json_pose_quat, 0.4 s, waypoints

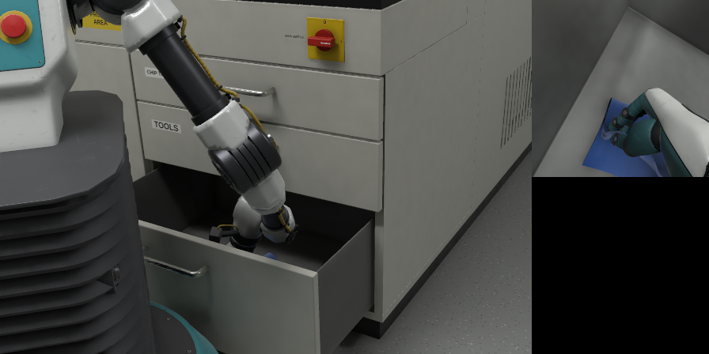R 269 -325 157, -34 -6 -94, 73 61 -30, 0, tips 14 38 125, 25 50 126, 6 54 125, -10 43 56, -22 42 51. Camera -1017 -198 1030, 90 -15 -41, -19 -98 -6
{"arm": {"position": [0.269, -0.325, 0.157], "rotation": [0.142, -0.429, -0.886, 0.101], "gripper": 0.000, "thumb": [0.014, 0.038, 0.125], "index": [0.025, 0.050, 0.126], "middle": [0.006, 0.054, 0.125], "ring": [-0.010, 0.043, 0.056], "little": [-0.022, 0.042, 0.051]}}

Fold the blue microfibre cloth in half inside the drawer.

{"arm": {"rotation": [0.143, -0.429, -0.886, 0.101], "gripper": 0.012, "thumb": [0.015, 0.031, 0.124], "index": [0.024, 0.062, 0.126], "middle": [0.006, 0.063, 0.125], "ring": [-0.010, 0.042, 0.062], "little": [-0.021, 0.040, 0.056]}}
